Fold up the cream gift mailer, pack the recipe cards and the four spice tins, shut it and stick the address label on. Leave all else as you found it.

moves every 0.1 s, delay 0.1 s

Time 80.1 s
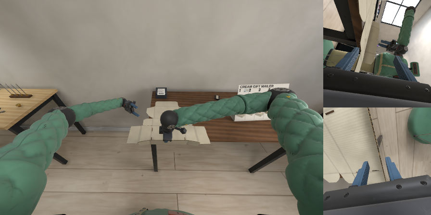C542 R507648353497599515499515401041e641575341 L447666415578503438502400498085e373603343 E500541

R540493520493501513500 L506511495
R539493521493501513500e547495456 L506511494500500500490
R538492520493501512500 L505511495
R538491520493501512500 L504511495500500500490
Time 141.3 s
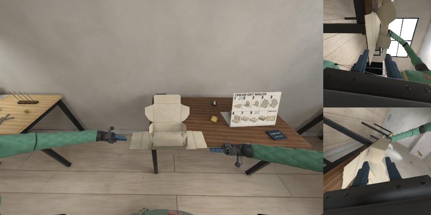C541 R585680344404525513472420446040e690577261 L428694369599510495509402482040e326598299 E500541

R512511489488508510500 L522514501486494495500
R512511490488507510500 L532511500488495496495
R510508492491505507500 L530506499493497498500
R506505494494504505500 L522501499
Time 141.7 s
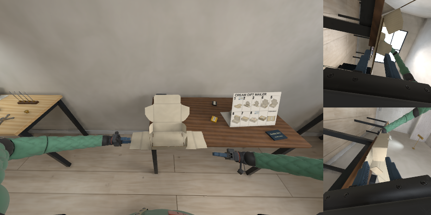C541 R590686340403515519479409463040e690580260 L439699369600504500504400500035e330606302 E500541

R502501497497502502500 L511498499
R499499498 L503498499
R499498499500500500500
hold
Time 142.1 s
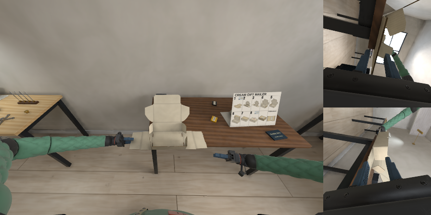C541 R591687339403513521480408466040e690581260 L442699369600504501504400500035e331606303 E500541

L500499499500500500465
hold
L499499499
hold
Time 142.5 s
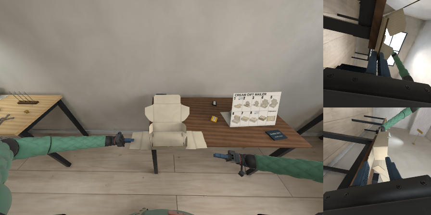C541 R591687339403513521481408466040e690581260 L442699369600504501504400500002e331606303 E500541

hold
hold
L500499504500502500500
L500499510500504500500
L501499516500506500500e516501523
